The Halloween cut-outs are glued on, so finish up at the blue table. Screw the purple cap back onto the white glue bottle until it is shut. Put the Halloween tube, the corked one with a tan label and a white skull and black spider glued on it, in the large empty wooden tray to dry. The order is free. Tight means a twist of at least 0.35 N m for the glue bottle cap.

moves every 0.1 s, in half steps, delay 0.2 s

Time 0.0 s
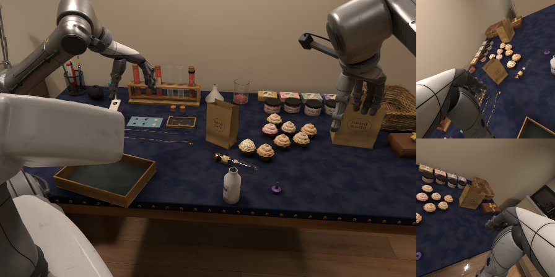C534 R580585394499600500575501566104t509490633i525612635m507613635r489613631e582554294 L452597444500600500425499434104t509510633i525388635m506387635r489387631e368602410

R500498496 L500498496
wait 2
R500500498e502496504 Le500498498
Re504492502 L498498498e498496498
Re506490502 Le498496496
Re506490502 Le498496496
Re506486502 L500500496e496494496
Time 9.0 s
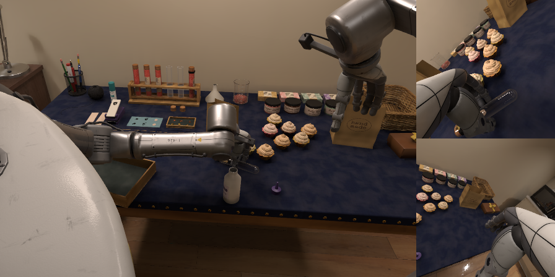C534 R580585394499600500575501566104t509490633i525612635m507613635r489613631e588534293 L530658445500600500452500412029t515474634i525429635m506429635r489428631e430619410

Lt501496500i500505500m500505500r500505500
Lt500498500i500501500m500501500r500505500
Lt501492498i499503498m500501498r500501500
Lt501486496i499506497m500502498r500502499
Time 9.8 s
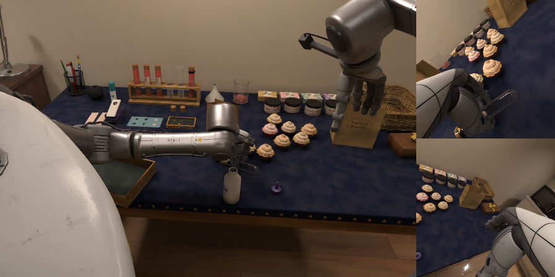C534 R580585394499600500575501566104t509490633i525612635m507613635r489613631e588534293 L530658445500600500452500412021t515471634i525434635m506433635r489435632e430619411

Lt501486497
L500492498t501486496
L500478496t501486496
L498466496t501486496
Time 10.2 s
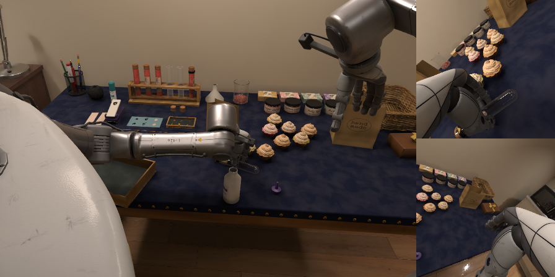C534 R580585394499600500575501566104t509490633i525612635m507613635r489613631e588534293 L530658445500600500452500412021t515471634i524434635m506434635r489435632e430619410

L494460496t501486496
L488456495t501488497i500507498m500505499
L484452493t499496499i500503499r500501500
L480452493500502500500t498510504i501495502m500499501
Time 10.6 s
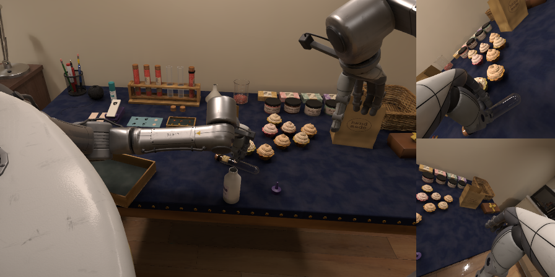C534 R580585394499600500575501566104t509490633i525612635m507613635r489613631e588534293 L530653445500600500452500412004t517459631i524440633m506437634r489437631e430617412

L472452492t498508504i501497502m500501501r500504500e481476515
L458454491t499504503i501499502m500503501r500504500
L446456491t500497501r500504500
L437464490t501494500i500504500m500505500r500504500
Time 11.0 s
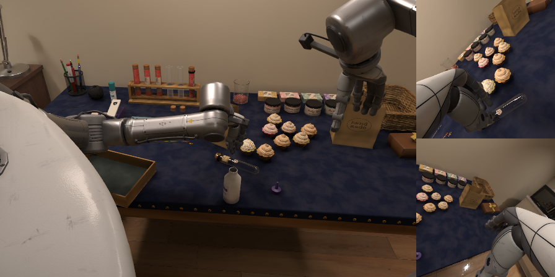C534 R580585394499600500575501566104t509490633i525612635m507613635r489613631e588534293 L524642444500600501451501413010t516464634i525438635m506438635r489440631e427614414

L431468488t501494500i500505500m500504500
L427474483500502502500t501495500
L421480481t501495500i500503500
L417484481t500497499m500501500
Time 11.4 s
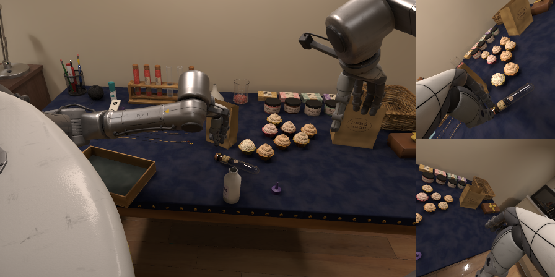C534 R580585394499600500575501566104t509490633i525612635m507613635r489613631e588534293 L510635442500600501451501413000t517458634i525443635m506444635r489444631e415610415

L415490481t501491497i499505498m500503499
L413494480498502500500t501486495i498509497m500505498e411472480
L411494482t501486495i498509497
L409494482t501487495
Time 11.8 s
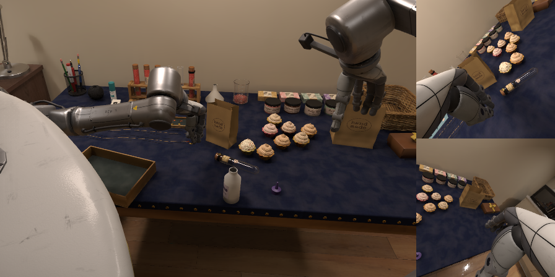C534 R580585394499600500575501566104t509490633i525612635m507613635r489613631e589534293 L493632439500600501450501413000t518455634i525445635m506446635r489444631e397607413

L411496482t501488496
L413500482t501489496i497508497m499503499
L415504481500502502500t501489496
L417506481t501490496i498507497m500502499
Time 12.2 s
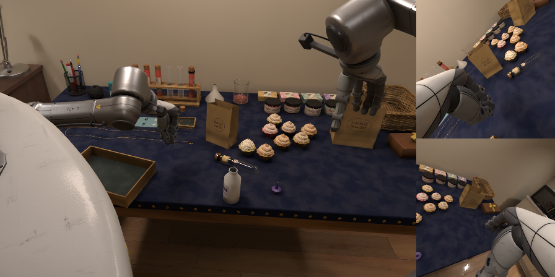C534 R580585394499600500575501566104t509490633i525612635m507613635r489613631e588534293 L476631436501600500449500414000t518454634i526445636m507447635r489444631e376600406

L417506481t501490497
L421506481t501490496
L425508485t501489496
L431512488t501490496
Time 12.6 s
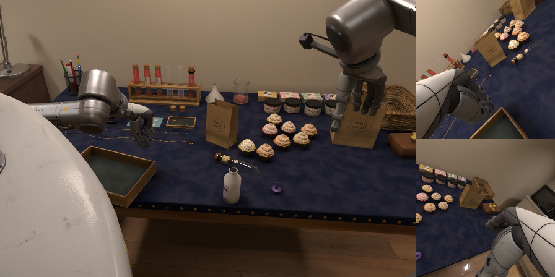C534 R580585394499600500575501566104t509490633i525612635m507613635r489613631e589534293 L456633433500600500449500414000t518454634i525445636m507447635r489444631e358593394

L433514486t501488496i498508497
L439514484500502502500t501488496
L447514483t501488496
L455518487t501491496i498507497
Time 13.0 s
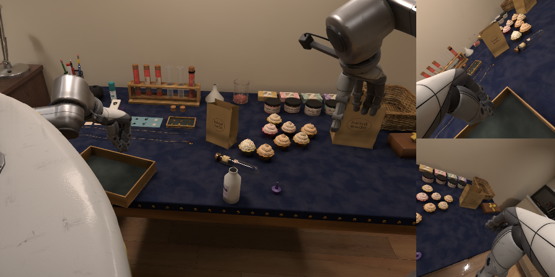C534 R580585394499600500575501566104t509490633i525612635m507613635r489613631e589534293 L442635431500600500448500414000t518454634i525445636m507446635r489444631e346592379

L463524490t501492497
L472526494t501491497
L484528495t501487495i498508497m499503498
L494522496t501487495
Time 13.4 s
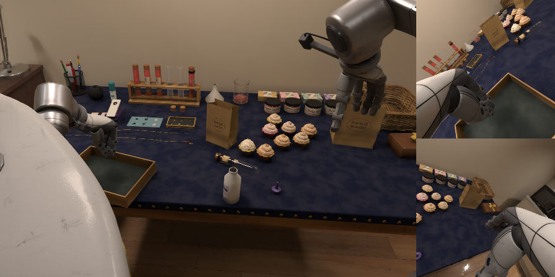C534 R580585394499600500575501566104t509490633i525612635m507613635r489613631e588534293 L432640429500600500448500415000t518454634i525445636m507446635r489444631e340592368

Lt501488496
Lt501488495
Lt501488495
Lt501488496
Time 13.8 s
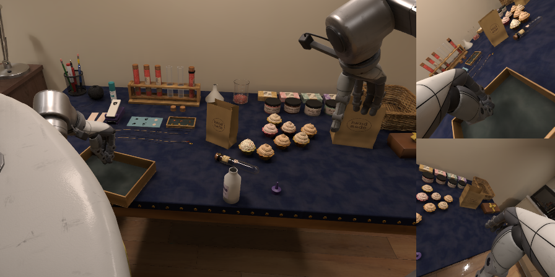C534 R580585394499600500575501566104t509490633i525612635m507613635r489613631e588534293 L430644428499600500448500415000t518453634i526444636m506447635r489444631e340594365

Lt501488496
L504488500t500494497i498503498m501497500r500496501
L510478501t498510500i501490500m501485502r500487501
L522472503t496524500i501480500m501475501r500482501e508486531
L532472504t496524501i500479500r500479500
L544474507t497518501i499483500m500487500r500487499
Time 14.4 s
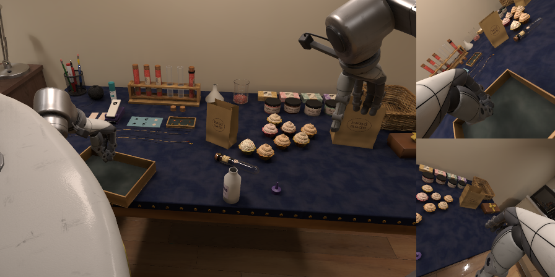C534 R580585394499600500575501566104t509490633i525612635m507613635r489613631e588534293 L431643429499600500448500415000t518453634i525443636m506445635r489442632e340593366

L552478505t499508500m500495500r500492499
L560480508
L565482510
L571482513
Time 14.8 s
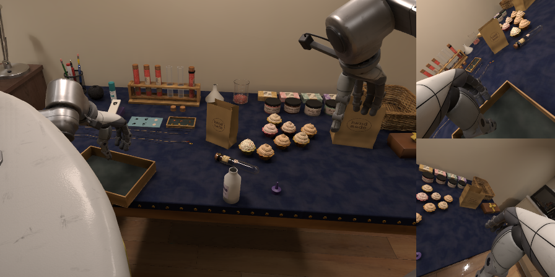C534 R580585394499600500575501566104t509490633i525612635m507613635r489613631e589534294 L440637430499600500448499415042t514478634i525420636m507421636r489420631e345592376

L579480513
L585482513500498498500
L587488512
L589492512
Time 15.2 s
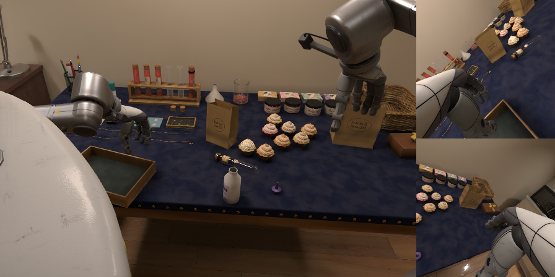C534 R580585394499600500575501566104t509490633i525612635m507613635r489613631e589534293 L455634433499600500448499415044t514479634i525419636m507420636r489419631e357593392

L593494514
L597496514
L597496514
L599496516
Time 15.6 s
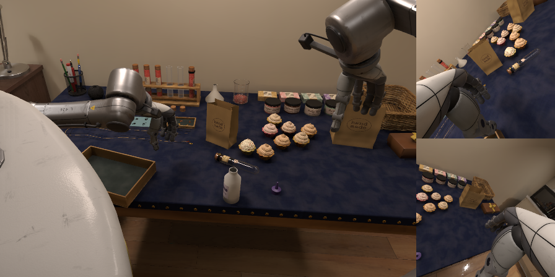C534 R580585394499600500575501566104t509490633i525612635m507613635r489613631e589534293 L475633436499600500449499414044t514479634i525419636m507420636r489419631e376599405

L601498517
L599498516502498498500
L593498516
L589504516
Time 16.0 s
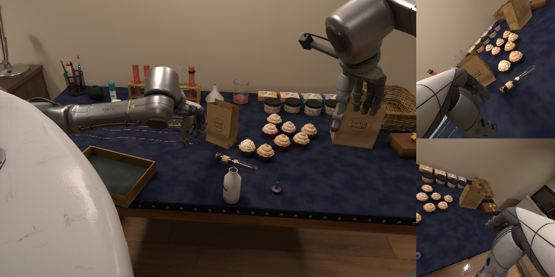C534 R580585394499600500575501566104t509490633i525612635m507613635r489613631e589534293 L496633439499600499449499414044t514479634i525419636m507420636r489419631e398606414

L587512516e589508512
L579520515
L567528514
L550542509500498498500
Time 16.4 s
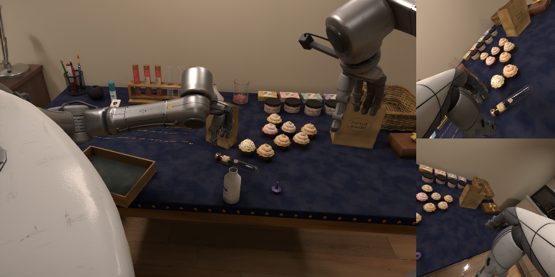C534 R580585394499600500575501566104t509490633i525612635m507613635r489613631e589534293 L516634443499600500450499414044t514479634i525419636m507420636r489419631e419608417

L536554506
L518560501
L506560500
L500554498
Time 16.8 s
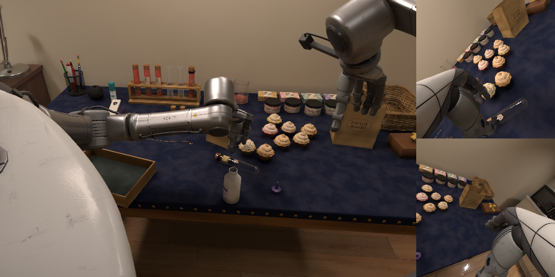C534 R580585394499600500575501566104t509490633i525612635m507613635r489613631e588534293 L528642445499600499450499413044t514479634i525419636m507420636r489419631e430612415

L498544496
L498534494
L498528496e500508496
L500518498
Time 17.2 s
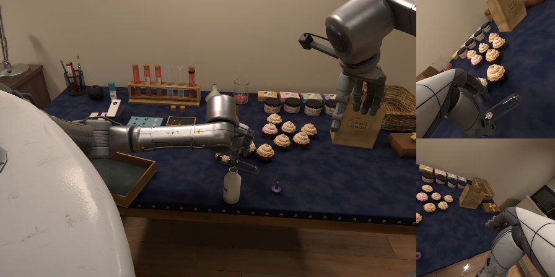C534 R580585394499600500575501566104t509490633i525612635m507613635r489613631e588534293 L530654445500600500450500413044t514479634i525419636m507420636r489419631e430617412

L498512498
L498508496
L500504496
hold
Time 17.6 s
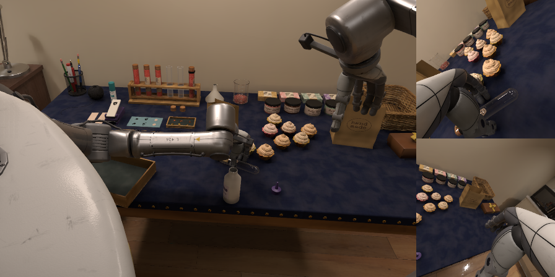C534 R580585394499600500575501566104t509490633i525612635m507613635r489613631e588534293 L529659445500600500450500413044t514479634i525419636m507420636r489419631e429618411

Lm499499500
Li500501500
hold
Lt500499500i500502500m500501500r500501500
L498502498t501495500i500505500m500505500r500504500
L500504498i500506500r500505500
L498506498i500506500m500505500r500505500
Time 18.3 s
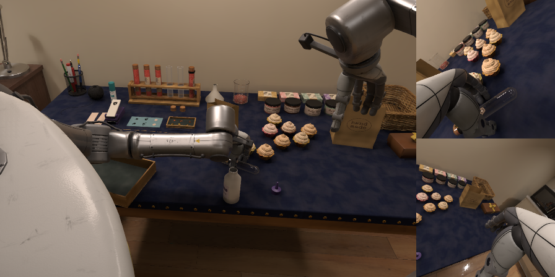C534 R580585394499600500575501566104t509490633i525612635m507613635r489613631e588534294 L530659445500600500450500413043t514479634i525420636m506420635r489419631e429618411

Lt501495500i500506500m500505500r500505500
L498506498i500507500m500505500r500505500
Lt501495500m500505500r500505500
Lt501495500i500508499m500505500r500505500
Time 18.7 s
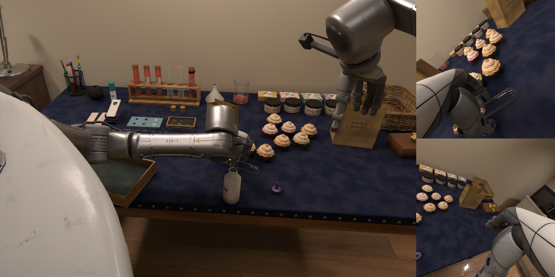C534 R580585394499600500575501566104t509490633i525612635m507613635r489613631e588534294 L530659445500600500450500413036t514477634i525424636m506426635r489425631e429619411

Lt501495500i500509499m501505500r500505500
L498506496t501495500i500508499m501505500r500505500
Lt501495500i500505500m500505500r500505500
Lt500498500i499501500m500501500r500505500
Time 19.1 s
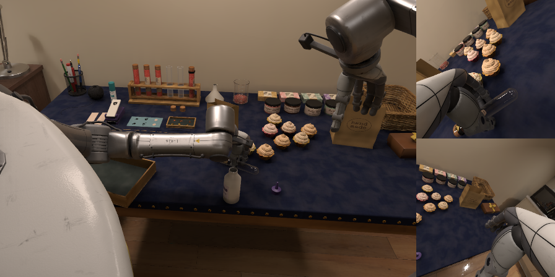C534 R580585394499600500575501566104t509490633i525612635m507613635r489613631e588534294 L530659445500600500450500413024t515472634i525432636m506432636r489431631e429619411

L498504498t501490498i499504499m500502499r500501500
L498502498t502482495i498508497m500503498r500502499
Lt502478493i499511496m500505497r500503499
Lt502479493
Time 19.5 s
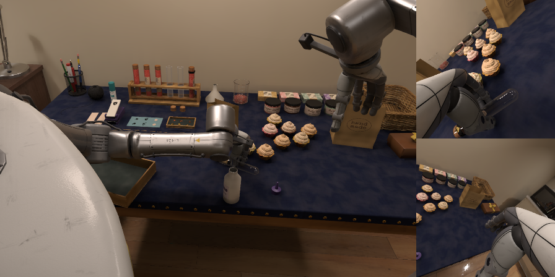C534 R580585394499600500575501566104t509490633i525612635m507613635r489613631e588534294 L530659445500600499450500413021t515472635i525435636m507434636r489434632e429618411

Lt502478494i499512496m499507498r500503499
Lt502479494r500504499
Lt502479494
L500500496t502479494
L500498496t502479494
L500494498t502479494
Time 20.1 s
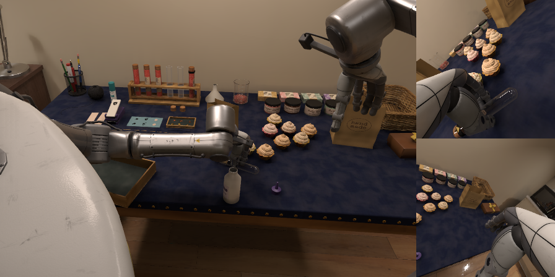C534 R580585394499600500575501566104t509490633i525612635m507613635r489613631e588534293 L530659445500600500450500413019t515470634i525435635m506435636r489435632e429618411

L500490498t502479494
L500484496t502478494
L500482496t501478494
L500480498t501478494
L500478498t501478493i498511496
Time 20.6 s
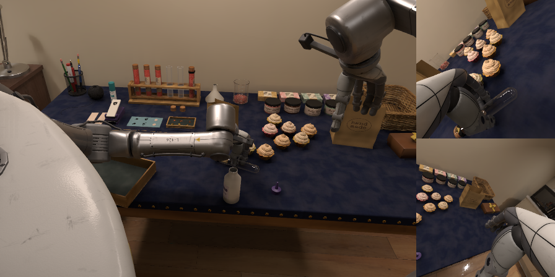C534 R580585394499600500575501566104t509490633i525612635m507613635r489613631e588534293 L530659445500600500450500413019t515470634i525436635m506435636r489435632e429618411

L500480498t501478493
L500486498t501478493
Lt501479493
Lt501479493
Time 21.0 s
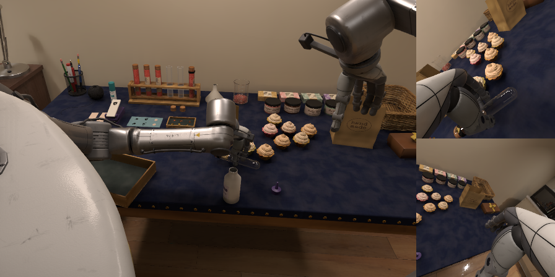C534 R580585394499600500575501566104t509490633i525612635m507613635r489613631e588534293 L530655445500600500450500413019t515470634i525435635m506435636r489435632e430617412

Lt501479493
L500496498t501479494
L498488496t501479494r500504498
L496476496t501479494
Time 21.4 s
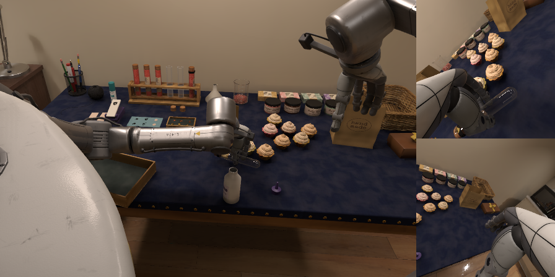C534 R580585394499600500575501566104t509490633i525612635m507613635r489613631e588534293 L530654445500600500450500413019t515470634i525435635m506435636r489435632e430617412

L494470496t501479494
L490466497t501478494m500505498r500503499
L484464495t501478494
L478464493t501478494
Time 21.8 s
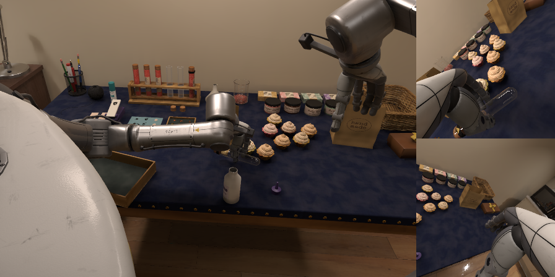C534 R580585394499600500575501566104t509490633i525612635m507613635r489613631e588534293 L529650444500600500450500413019t515470634i525436635m506436636r489435631e429616413

L469466490t500479494
L458468491t500479494e467482510
L450472491500500502500t500479494
L447476489t500478494
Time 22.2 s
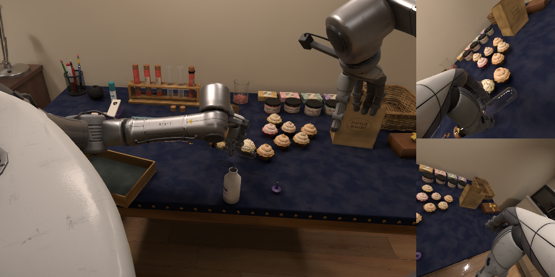C534 R580585394499600500575501566104t509490633i525612635m507613635r489613631e588534293 L526644444500600500450500413019t515470634i525436635m506435636r489435631e426613414

L443482486t500478494
L441484484t500478494
L437486486t500479494
L435486488t500479493
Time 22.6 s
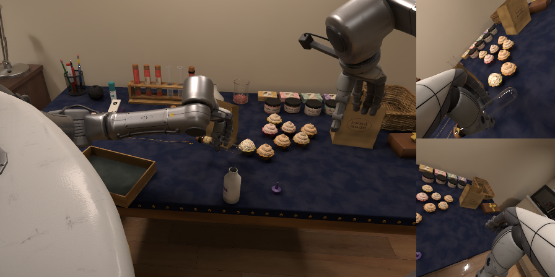C534 R580585394499600500575501566104t509490633i525612635m507613635r489613631e588534293 L513638442500600500450500413019t515470634i525436635m506435636r489435631e415610415

L433486486t500478493
L431488484t500478493
L429492481t500479494e429476483
L427494481t500479494
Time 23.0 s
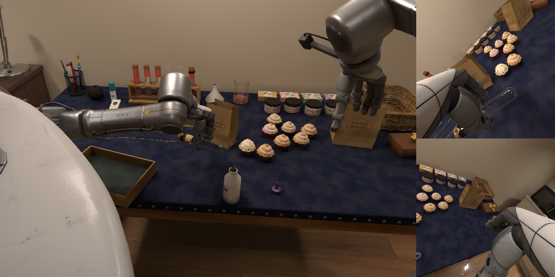C534 R580585394499600500575501566104t509490633i525612635m507613635r489613631e588534293 L499636440500600500450500413018t515470634i525436635m506435636r489435631e401608413

L427494481t499479494
L427492483t499479494
L427492485t499479494
L429494485t499479494
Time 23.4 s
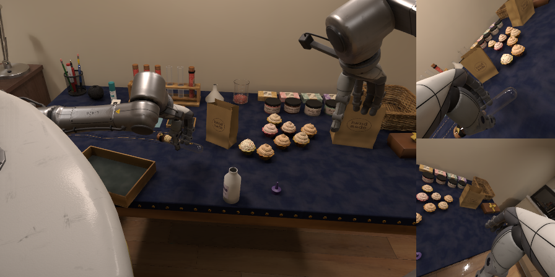C534 R580585394499600500575501566104t509490633i525612635m507613635r489613631e589534293 L486635437500600500450500413019t515470634i525436635m506435636r489435631e384602409

L429498483500502500500t499479494
L431500482t499478494
L429502481t499478494
L429502483t499478494i499510497
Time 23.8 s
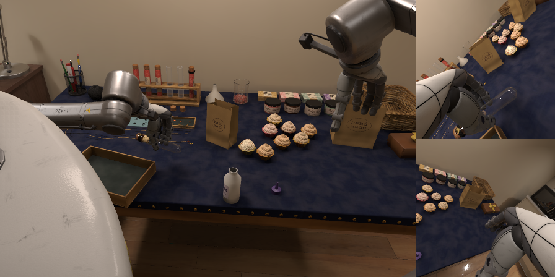C534 R580585394499600500575501566104t509490633i525612635m507613635r489613631e589534293 L468634434500600500450500414019t515470634i525436635m506435636r489435631e368596402

L429504483t499479494
L431504486t499479493
L433506486t499479493i498511496
L437510486t499479493
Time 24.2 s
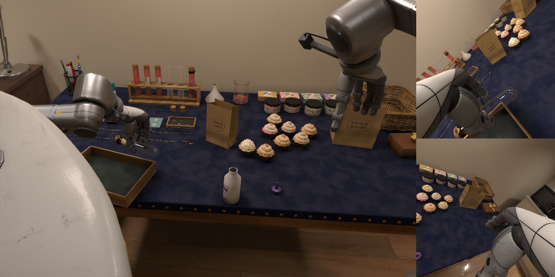C534 R580585394499600500575501566104t509490633i525612635m507613635r489613631e589534293 L453635432500600500449500414019t515470635i525435636m506435636r489435631e354590390

L443514488t499479493
L449520489t498479494
L456528491t498479494
L462534494t498479494e484504465
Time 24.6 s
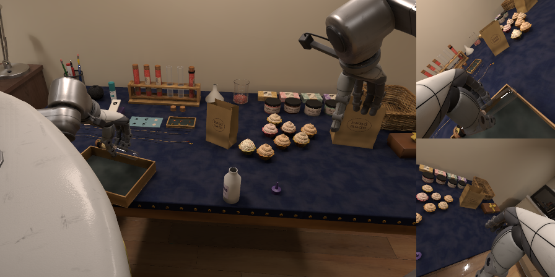C534 R580585394499600500575501566104t509490633i525612635m507613635r489613631e589534293 L440637430500600500449500414018t515470634i525435635m506435636r489435631e344589376

L472536492t498479494
L480536493t498479494
L490534495t498478494
L496534498t498478494
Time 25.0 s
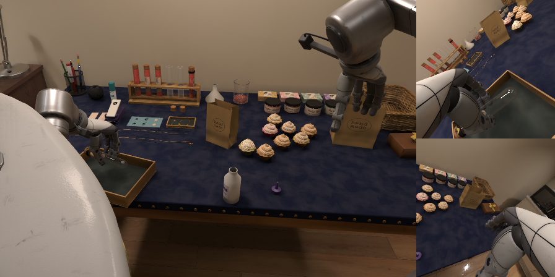C534 R580585394499600500575501566104t509490633i525612635m507613635r489613631e588534293 L431644429500600500449500414019t515470634i525436635m506435636r489435631e339590367

L500528500t498479494
L500522498t498479493
L498518498t498479493
L498516498t498479493
